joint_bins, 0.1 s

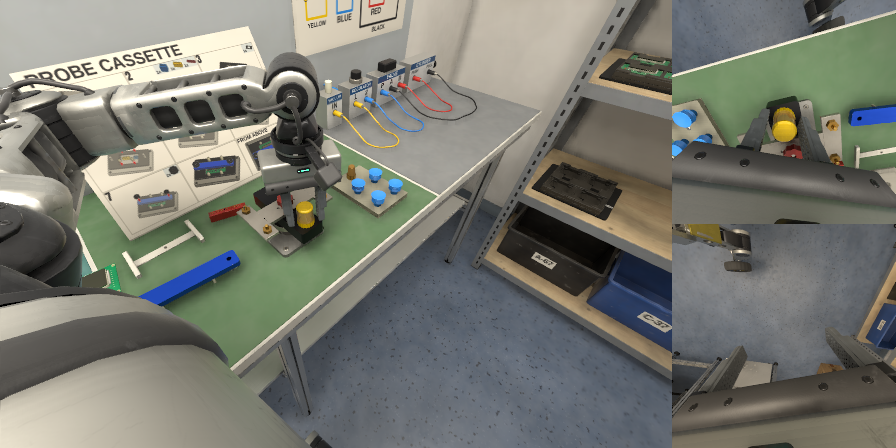R joints -5 122 7 114 -59 78 -79, 350 -370 206, 0 0 -100, 97 24 0, 110. L joints 59 71 -58 122 -97 97 -79, 360 300 82, 0 0 -100, -80 59 0, 41. Torso joints 401. Base. Head 36 46. Camera 105 48 425, 56 41 -72, 59 -80 0

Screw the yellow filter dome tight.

128 128 128 128 128 128 128 255 127 128 130 127 129 128 169 94 128 128 128 128 128 128
